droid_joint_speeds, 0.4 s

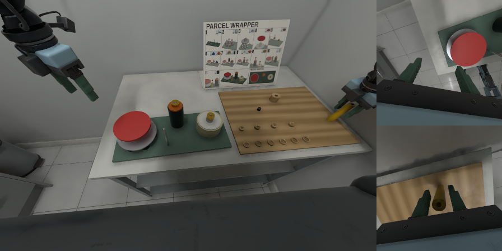R joints 114 72 -85 64 -103 86 -98, 501 -676 70, 1 -20 -98, -100 -1 -1, 40. L joints 133 50 -85 100 -79 104 -157, 509 274 223, 0 0 -100, -47 -88 0, 76. Torso joints 366. Base. Head -5 54. Camera 201 -6 457, 58 -5 -81, -8 -100 0

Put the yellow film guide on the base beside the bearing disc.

[0.00, 0.01, 0.00, 0.01, 0.00, 0.00, 0.00, 0.76, 0.00, 0.00, 0.00, 0.00, 0.00, 0.00, 0.00, 0.31, 0.000, 0.000, 0.000, 0.000, 0.00, 0.00]
